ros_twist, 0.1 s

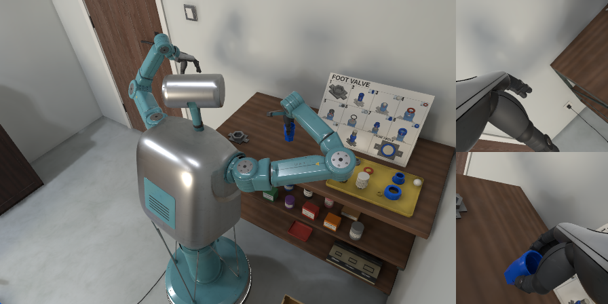R 482 -172 146, 0 -1 -100, 87 49 0, 38, tips 15 19 124, 21 71 126, 4 72 125. L 440 368 261, 0 0 -100, -100 0 0, 96, tips 15 12 123, 21 -106 124, 4 -106 125. Base. Camera -436 -739 999, 51 54 -67, 66 -75 -10

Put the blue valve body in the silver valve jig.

right_twist: {linear: {x: -0.051, y: 0.271, z: -0.016}, angular: {x: -0.01, y: 0.01, z: 0.91}}
right_gripper: {position: 0.023}
right_thumb: {thumb_x: 0.000, thumb_y: 0.000, thumb_z: 0.000}
right_index: {index_x: 0.000, index_y: 0.000, index_z: 0.000}
right_middle: {middle_x: 0.000, middle_y: 0.000, middle_z: 0.000}
left_twist: {linear: {x: 0.000, y: 0.000, z: 0.000}, angular: {x: 0.00, y: 0.00, z: 0.00}}
left_gripper: {position: 0.096}
left_thumb: {thumb_x: 0.000, thumb_y: 0.000, thumb_z: 0.000}
left_index: {index_x: 0.000, index_y: 0.000, index_z: 0.000}
left_middle: {middle_x: 0.000, middle_y: 0.000, middle_z: 0.000}
cmd_vel: {linear: {x: 0.000, y: 0.000}, angular: {z: 0.00}}
